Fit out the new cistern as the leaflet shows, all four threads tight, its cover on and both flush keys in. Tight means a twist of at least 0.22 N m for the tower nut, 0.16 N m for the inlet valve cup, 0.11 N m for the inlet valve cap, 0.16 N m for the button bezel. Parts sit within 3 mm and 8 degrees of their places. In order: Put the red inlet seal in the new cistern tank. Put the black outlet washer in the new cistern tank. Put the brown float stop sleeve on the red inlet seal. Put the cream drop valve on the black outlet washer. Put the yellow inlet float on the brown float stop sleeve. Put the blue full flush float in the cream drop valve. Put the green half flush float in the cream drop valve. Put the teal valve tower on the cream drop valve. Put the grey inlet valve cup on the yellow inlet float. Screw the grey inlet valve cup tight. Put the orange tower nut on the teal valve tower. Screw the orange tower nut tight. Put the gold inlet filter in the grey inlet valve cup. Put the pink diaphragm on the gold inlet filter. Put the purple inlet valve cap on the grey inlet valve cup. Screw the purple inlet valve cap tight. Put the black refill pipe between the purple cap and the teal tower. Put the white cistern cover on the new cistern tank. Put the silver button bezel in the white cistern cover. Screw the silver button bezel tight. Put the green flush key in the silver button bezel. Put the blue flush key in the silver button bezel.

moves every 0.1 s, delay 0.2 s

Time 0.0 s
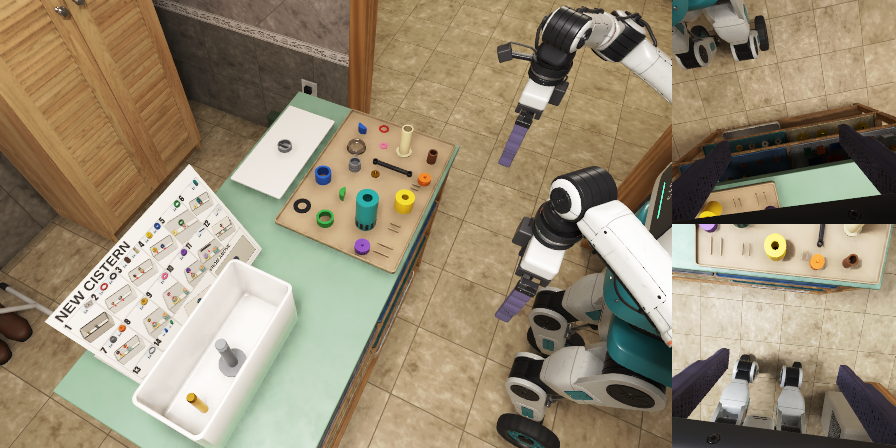C557 R598679422500600500549500587128e650644465 L581683338499600500451499413128e610618269

hold
R500497500 L500497500
R500490500e500490500 L500490500e500491500
R500482500e500482500 L500482500e500482500
R500479500e500479500 L500479500e500479500
R500481500e500481500 L500481500e500480500
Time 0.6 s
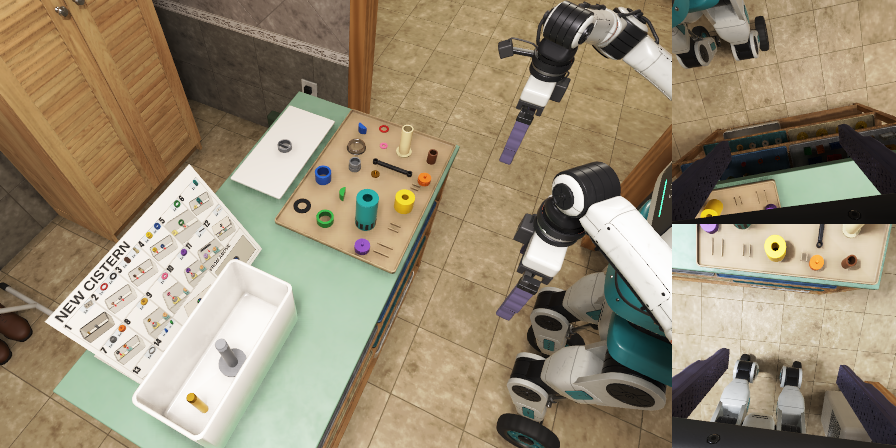C557 R597675422500600500549500587128e650640465 L581678338499600500451500413128e610614269

R500486500e500484501 L500486500e499483500
R500494500 L500494500
R500499500
hold
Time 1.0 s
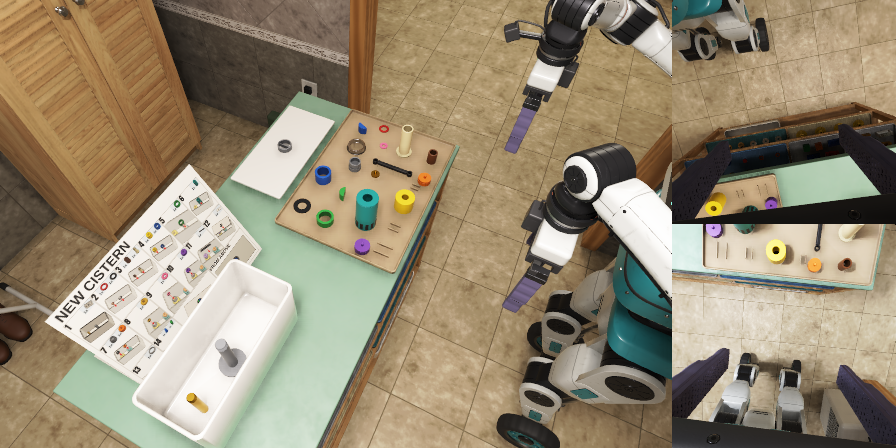C557 R598669422500600500548500587128e650633466 L581672338499600500451499413128e609607269

hold
hold
B501500501
B507500510
B519500526
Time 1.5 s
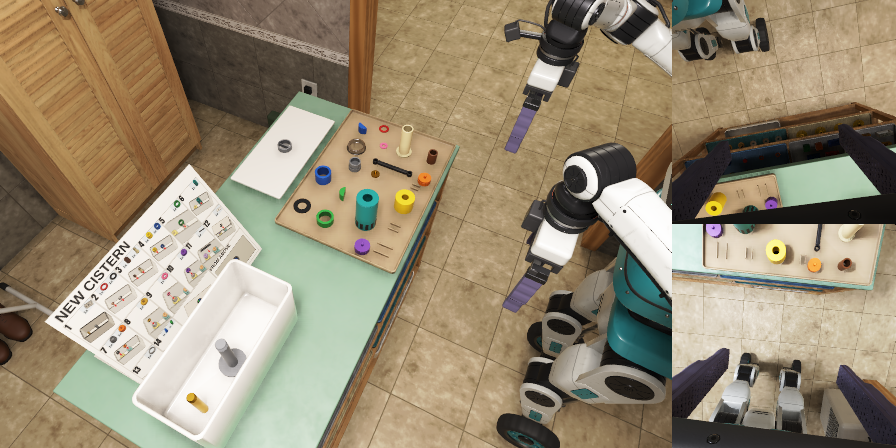C557 R597669422500600500548500587128e650633465 L581672338499600500451499413128e609608269

B531501543
R496501500 L497501499 B539502555
R498501499 B543503560
B541502557
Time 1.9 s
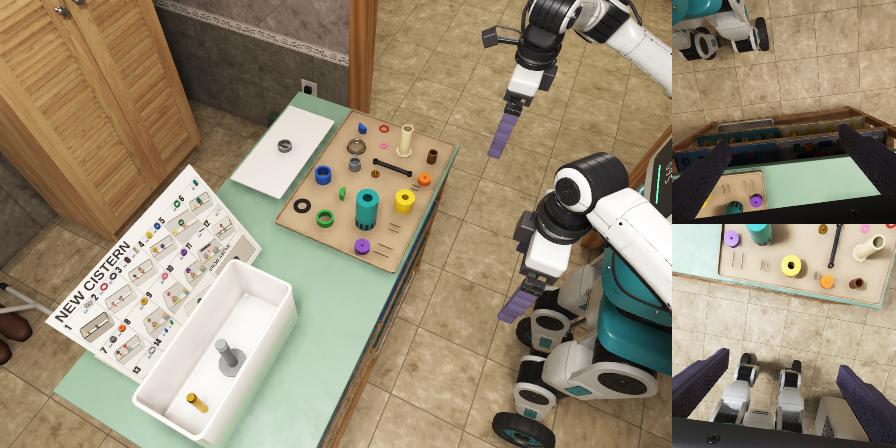C557 R580669416500600500538500593128e626633465 L573672331499600500462499407128e610608265

L501500500 B534501548
B523501533
B511501516
R502499500 L501499501 B507500506
